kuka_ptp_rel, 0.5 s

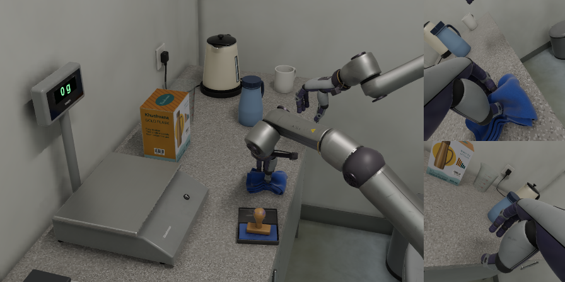R joints -3 -4 127 -80 38 84, 459 -377 162, 15 -9 -99, 85 -49 17, 45, tips 16 21 137, 25 82 138, 6 82 138, -15 83 134. L joints -35 62 47 17 57 -59, 552 -188 25, 1 -6 -100, -8 100 -6, 10, tips 18 -40 135, 24 -67 138, 5 -67 138, -13 -63 134. Camera 384 1088 927, 22 -83 -52, -97 -26 -1

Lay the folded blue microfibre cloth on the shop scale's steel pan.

L: PTP_REL {A1 -0.79, A2 -2.84, A3 -4.22, A4 -2.25, A5 5.58, A6 5.18}
L: GRIP(0.0)
L: SET_thumb({thumb_x 0.5, thumb_y -1.2, thumb_z -0.2})
L: SET_index({index_x -0.1, index_y 2.4, index_z -0.1})
L: SET_middle({middle_x 0.0, middle_y 2.1, middle_z -0.6})
L: SET_ring({ring_x 0.2, ring_y 2.4, ring_z -0.3})
